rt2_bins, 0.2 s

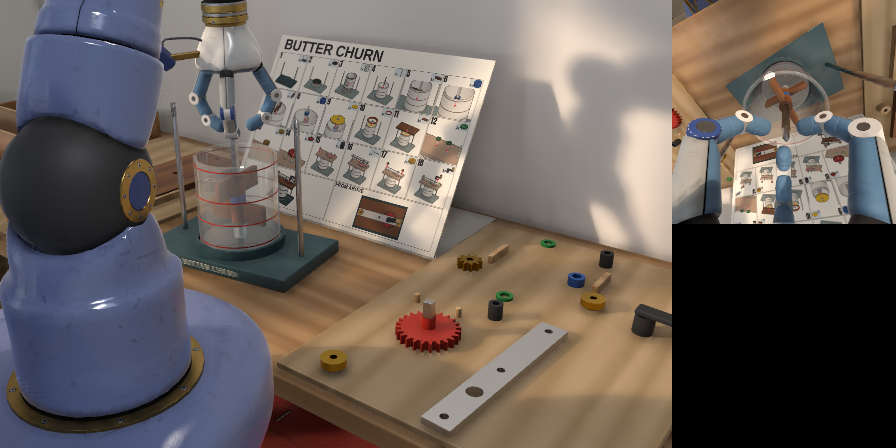R 459 260 186, 2 -1 -100, 76 65 1, 32, tips 0 -24 133, 21 12 133, -21 12 132. Base. Camera -221 -488 475, 70 59 -39, 64 -77 -1

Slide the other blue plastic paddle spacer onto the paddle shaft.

0 128 128 146 128 128 128 198 128 128 128 128 128 128 128 128 128 128 128 128
